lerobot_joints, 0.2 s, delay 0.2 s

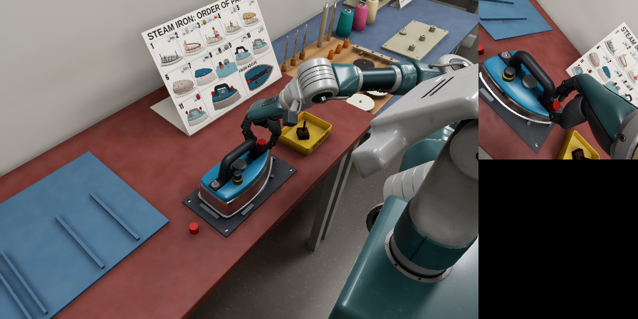R joints 125 86 -110 136 -103 71 -136, 419 -246 104, 0 0 -100, 99 15 0, 27, tips 15 26 124, 24 68 126, 6 68 125, -10 41 65, -21 40 59. Torso joints 551. Base. Camera 113 308 707, 38 -57 -72, -83 -56 0
{"j1.pos": 124.6, "j2.pos": 86.0, "j3.pos": -110.1, "j4.pos": 135.6, "j5.pos": -103.2, "j6.pos": 70.7, "j7.pos": -136.4, "grip.pos": 28, "thumb_x.pos": 15.2, "thumb_y.pos": 26.0, "thumb_z.pos": 124.1, "index_x.pos": 24.1, "index_y.pos": 67.7, "index_z.pos": 125.6, "middle_x.pos": 6.3, "middle_y.pos": 68.0, "middle_z.pos": 125.2, "ring_x.pos": -9.7, "ring_y.pos": 40.8, "ring_z.pos": 65.5, "little_x.pos": -21.5, "little_y.pos": 39.6, "little_z.pos": 59.2, "t1.pos": 550.8, "forward.pos": 0.0, "left.pos": 0.0, "turn_left.pos": 0.0}

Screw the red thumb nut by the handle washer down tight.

{"j1.pos": 124.6, "j2.pos": 86.1, "j3.pos": -110.0, "j4.pos": 135.5, "j5.pos": -103.0, "j6.pos": 70.7, "j7.pos": -136.5, "grip.pos": 22, "thumb_x.pos": 15.2, "thumb_y.pos": 29.0, "thumb_z.pos": 124.1, "index_x.pos": 24.1, "index_y.pos": 62.7, "index_z.pos": 125.6, "middle_x.pos": 6.3, "middle_y.pos": 64.0, "middle_z.pos": 125.2, "ring_x.pos": -9.7, "ring_y.pos": 40.8, "ring_z.pos": 65.6, "little_x.pos": -21.2, "little_y.pos": 39.6, "little_z.pos": 58.6, "t1.pos": 550.8, "forward.pos": 0.0, "left.pos": 0.0, "turn_left.pos": 0.0}
